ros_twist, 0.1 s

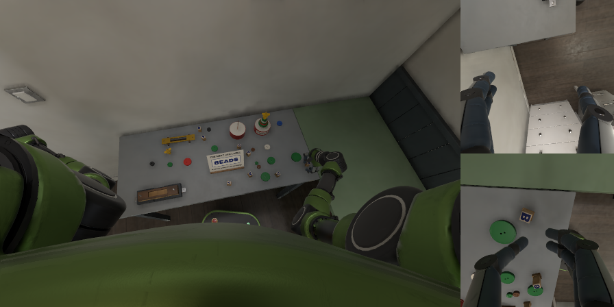R 457 -396 68, 0 0 -100, -92 -40 0, 27, tips 0 -23 146, 12 21 147, -12 21 147. L 251 742 262, 0 0 -100, -100 0 0, 126, tips 0 75 145, 12 -74 147, -12 -74 147. Base. Camera 90 7 1029, 39 3 -92, 8 -100 0

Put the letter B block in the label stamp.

right_twist: {linear: {x: 0.030, y: -0.026, z: -0.052}, angular: {x: 0.00, y: -0.03, z: -0.05}}
right_gripper: {position: 0.028}
right_thumb: {thumb_x: 0.000, thumb_y: 0.000, thumb_z: 0.000}
right_index: {index_x: 0.000, index_y: 0.000, index_z: 0.000}
right_middle: {middle_x: 0.000, middle_y: 0.000, middle_z: 0.000}
left_twist: {linear: {x: 0.004, y: -0.001, z: 0.000}, angular: {x: 0.00, y: 0.00, z: 0.00}}
left_gripper: {position: 0.126}
left_thumb: {thumb_x: 0.000, thumb_y: 0.000, thumb_z: 0.000}
left_index: {index_x: 0.000, index_y: 0.000, index_z: 0.000}
left_middle: {middle_x: 0.000, middle_y: 0.000, middle_z: 0.000}
cmd_vel: {linear: {x: 0.000, y: 0.000}, angular: {z: 0.00}}
